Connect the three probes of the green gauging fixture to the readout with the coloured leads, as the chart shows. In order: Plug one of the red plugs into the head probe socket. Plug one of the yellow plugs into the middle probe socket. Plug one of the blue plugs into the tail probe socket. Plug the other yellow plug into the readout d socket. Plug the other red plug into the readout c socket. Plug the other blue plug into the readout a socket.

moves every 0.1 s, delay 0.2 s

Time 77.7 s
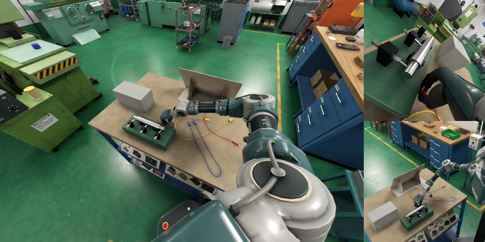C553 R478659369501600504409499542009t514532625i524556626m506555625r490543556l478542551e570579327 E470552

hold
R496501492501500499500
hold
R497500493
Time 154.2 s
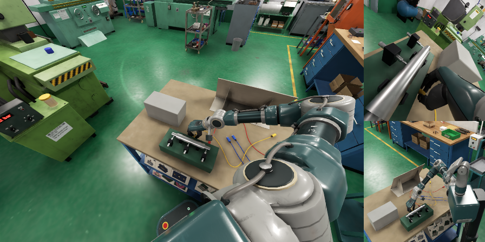C552 R518658347500600499407500537009t516531624i524556625m506554625r490543556l478542551e601564307 E470552

hold
hold
R499500499500500500500
hold
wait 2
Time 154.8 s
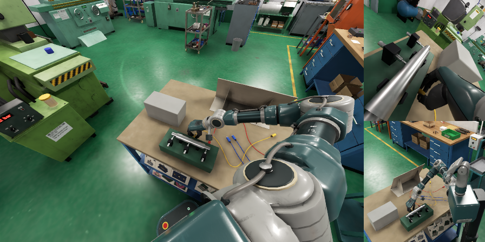C552 R518658347499600499407500537009t516531624i524556625m506554625r490543556l478542551e601564308 E470552

Rt502515496i498493498m499493497
Rt501505499i499498499m500498499
Rt500499500i500501500m500501500
R500500499t500499500i500501500m500501500
Rt500498500i500502500m500502500
Rt500498500i500502500m500502500
Rt500495500i500508500m500507500r500499501l500499501
Rt499492500i500511500m500513500r500500503l501498503
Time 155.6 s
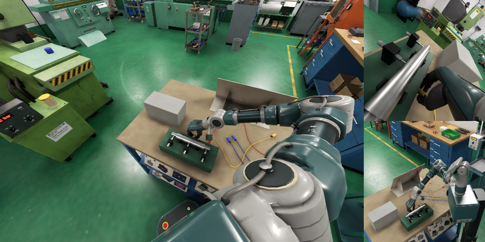C552 R518658347500600498407500537014t516528625i524558625m506556626r490543556l478542551e601564307 E470552

Rt499495500r500499504l501498505
Rt499500500r500497504
Ri500502500r500498506
Rl500500502
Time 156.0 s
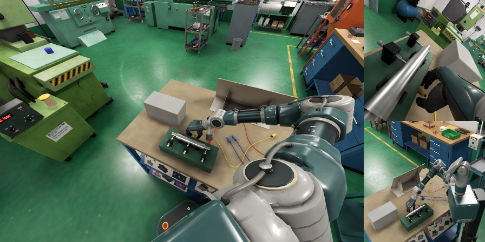C552 R519658347500600499407500537031t515522625i524568625m506567626r490542559l479540554e601564307 E470552

hold
Rr500500502l500500502
R499499499l500500502
R501496502499500500500
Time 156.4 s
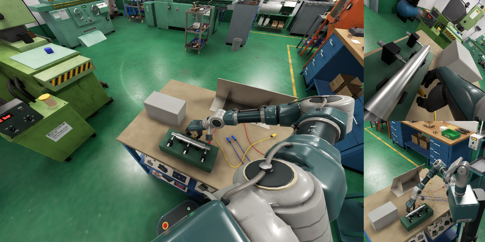C552 R518658347500600499407500537031t515524625i524570625m506569626r490540565l479539557e601564307 E470552

R503492505497500501500l500500501
R504487507497502501500
R505483507499503501500
R505479505500506501500
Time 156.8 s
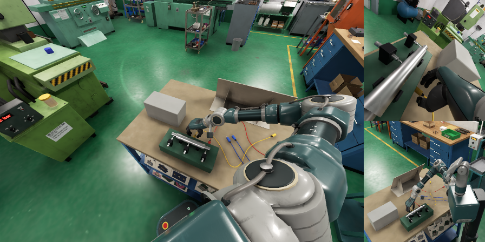C552 R520656349499600496407500537031t515524625i524570625m506569626r490540566l478539559e601563307 E470552

R506478503500508500500
R505482500500508500500
R504487499500507500500
R501493499
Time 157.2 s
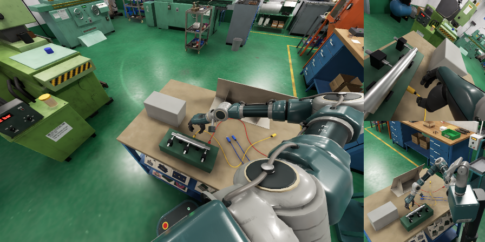C552 R522648351498600496411500545031t515524625i524570625m506569626r490540566l478539559e603559305 E470552

R500497499
hold
hold
hold
hold
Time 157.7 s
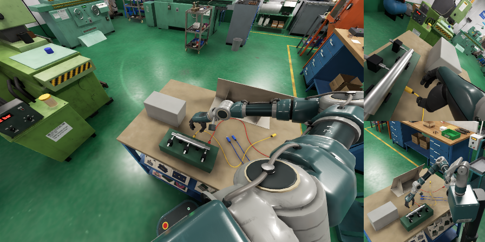C552 R523646351497600496413500550031t515524625i524570625m506569626r490540566l478539559e605557303 E470552

hold
R499500498
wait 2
R502498498500504499500
R506497498500508499500
R509495499501513500500
R511494500501516500500
R512494501501518500500
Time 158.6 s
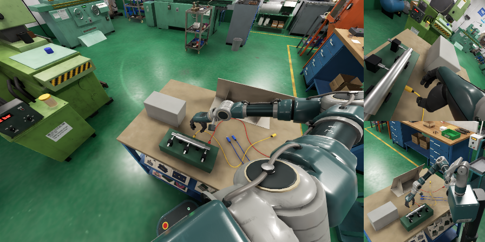C552 R524646351498600496416501554031t515524625i524570625m506570626r490540566l478539559e605556302 E470552

R513494501501518499500
R513495500500518499500
R513495500500518499500
R513496499501518500500
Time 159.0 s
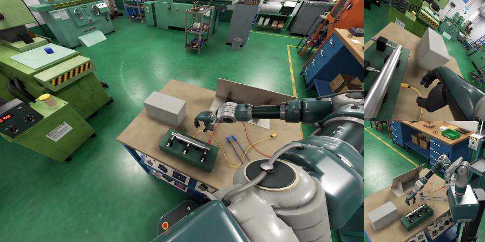C552 R529643352497600497431500572031t515524625i524570625m506569626r490540566l478539559e607552299 E470552

R513497499501519500500
R514497499501519500500
R513497498500518500500
R513498498500518499500
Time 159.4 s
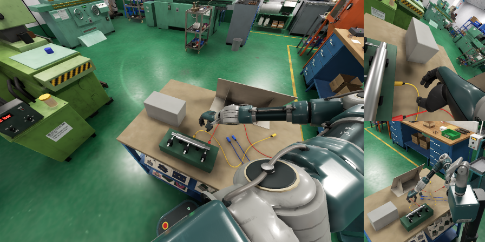C552 R535642353497600499452500588031t515524625i524570625m506570626r490540566l478539559e609550296 E470552

R513499498500518499500
R514499498500518499500
R515499498500518499500
R514499497500518499500
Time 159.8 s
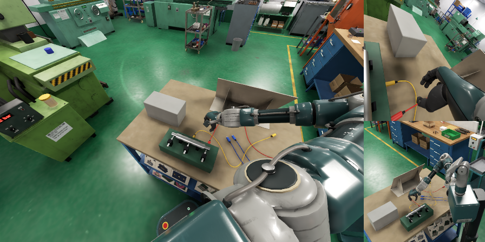C552 R541641353498600500479500598031t515524625i524570625m506570626r490540566l478539559e610549295 E470552

R513500497500518500500
R513500497500518500500
R513500497500518499500
R514500496500518499500
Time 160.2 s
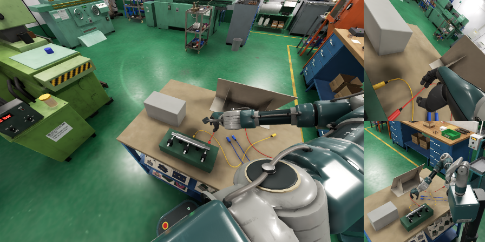C552 R547641352498600500502500600031t515524625i524570625m506570626r490540566l478539559e610548294 E470552

R516501496500518499500
R518501495500518500500
R518502495499518500500
R518503495499518500500
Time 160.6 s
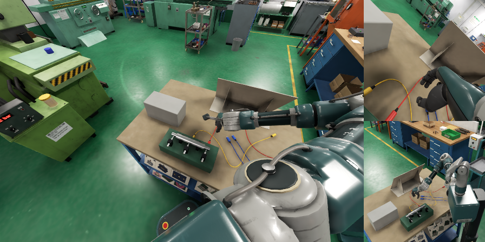C552 R553641351498600501527500596031t515524625i524570625m506570626r490540566l478539559e610549295 E470552

R518504495500518499500
R518505494500518499500
R518506494499518500500
R518507494499518500500
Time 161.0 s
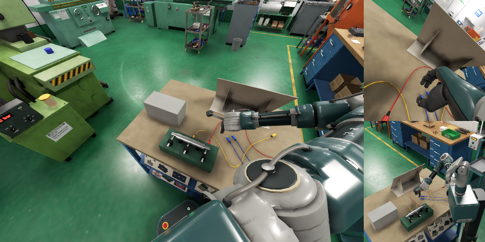C552 R561643350498600500551501586031t515524625i524570625m506570626r490540566l478539559e610549295 E470552

R517507493500518500500
R515508493500518500500
R513509494500518500500
R511510496499518500500
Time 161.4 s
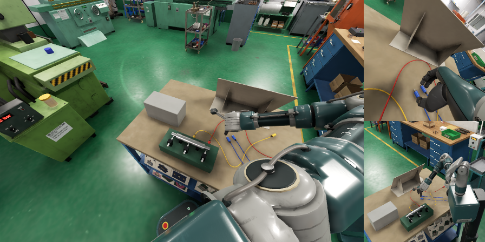C552 R569646347498600500573501568031t515524625i524570625m506570626r490540566l478539559e609550295 E470552

R509511496499518500500
R506515496500518500500
R504519496500517499500
R503520497500514499500
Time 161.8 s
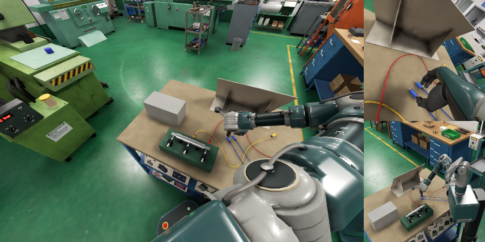C552 R573650346498600500587502550031t515524625i524570625m506570626r490540566l478539559e608552298 E470552

R501517498500510500500
R500510498500506500500
hold
hold
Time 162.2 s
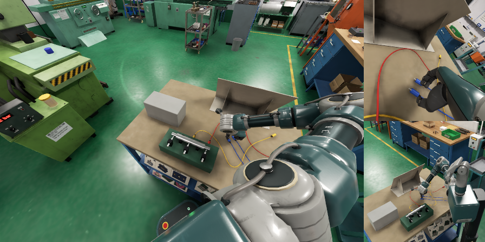C552 R575658345498600500595502530031t515524625i524570625m506570626r490540566l478539559e605558302 E470552

hold
hold
R500499500
R500499501
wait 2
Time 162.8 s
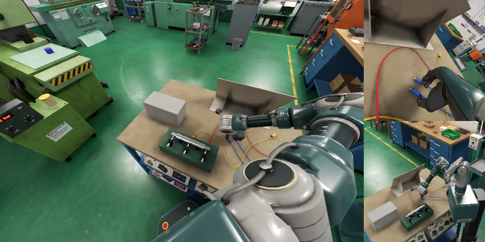C552 R575659345498600500596502529031t515524625i524570625m506570626r490540566l478539559e605558303 E470552

hold
R499500499t500502499m500498499
R499502498500499500500t500507499i499497500m500496499r500500499
R499504498500498500500t500502500i499500500m500499500r500500501
R499505499t500506499i500497499m500498499r500500499
R499505499500499500500t500498500i501499500m500501500r500500501
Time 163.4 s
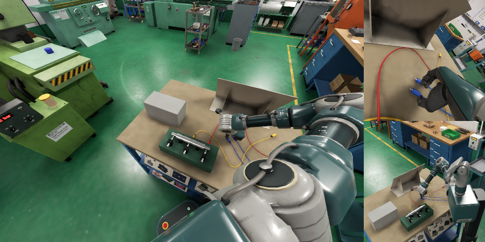C552 R575659346498600500595502530027t515526624i524569625m506568625r490540566l478539559e605558303 E470552

R499505498500499500500
R499505498t500497501m500501501
R499505499
R500505499
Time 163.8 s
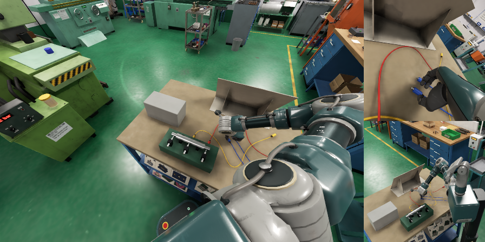C552 R574661345498600500595502532025t515528624i524567625m506567625r490540566l478539559e604560303 E470552

R500505499
R500505499
R500504499
R500504499
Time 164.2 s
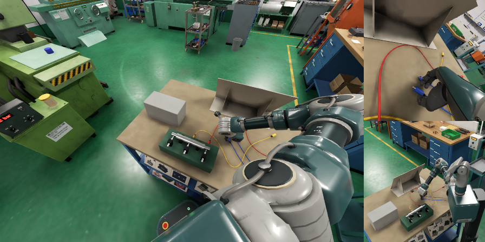C552 R574664345498600500595502532026t515526624i524567625m506568625r490540566l478539559e603561304 E470552

R499505499
R499505498
R500499499
R500499499
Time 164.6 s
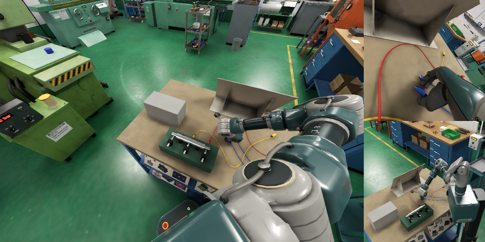C552 R574666346498600500595502532026t515526624i524567625m506567625r490540566l478539559e603562305 E470552

R500499499
hold
hold
hold
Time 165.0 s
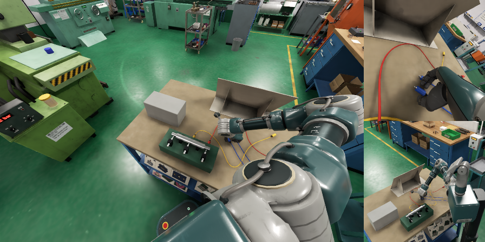C552 R574666346498600500595502532026t515526624i524567625m506567625r490540566l478539559e603562305 E470552

hold
Rt500502500i500499500m500498500
Rm500499500
Rt500508499i499497500m500497499r500500499
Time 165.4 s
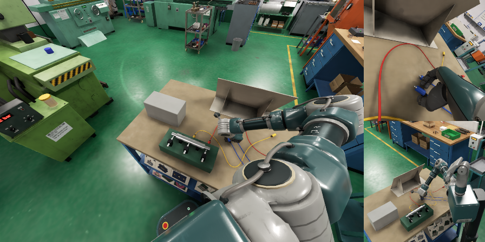C552 R574666346498600500595502532026t515526624i524567625m506567625r490540566l478539559e603562305 E470552

Rt501514496i499494498m500494497r500500497l501500497
Rt502518495i499491498m500491497
Rt500496501i500502501m500502501r500500501l500500501
Rt499497501i500501500m500502501r500500501l500500502
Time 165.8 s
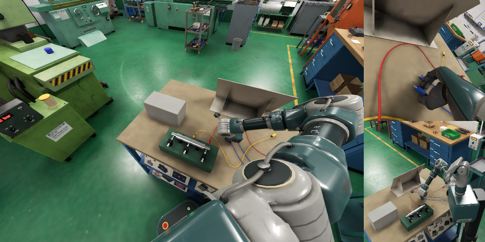C552 R574666345498600500595502532015t515534623i523564625m506564624r490540565l478539559e603562305 E470552

Rt499498501i500499500m500501501r500501499l500501500
R499500498t500496501i501500500m500500501r500500501l500500501
R499500498i500501501
R500499499
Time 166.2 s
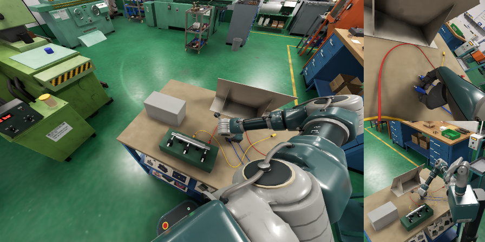C552 R574666346498600500595502532013t515535623i523563624m506563624r490540565l479539558e603562305 E470552

hold
hold
hold
hold
